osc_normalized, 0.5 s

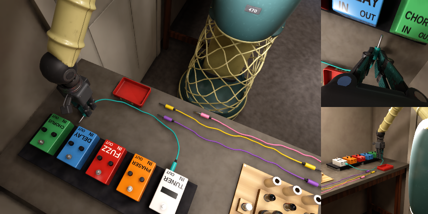R 799 -432 927, 0 0 -100, -4 -100 0, 13. Camera 1002 -72 1575, -42 -17 -89, -39 92 1

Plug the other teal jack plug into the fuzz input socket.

[0.051, 0.223, -0.005, 0.002, -0.005, 0.521, 1.00]
